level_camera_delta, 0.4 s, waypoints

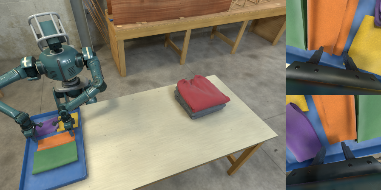R -754 1070 659, 1 100 -4, 33 -4 -94, 50. L -534 1109 736, 5 99 -13, -32 14 93, 63. Base. Camera 1938, 0 70 71, 100 0 0

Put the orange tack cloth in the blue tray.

R500500500 L499508500 B500500500
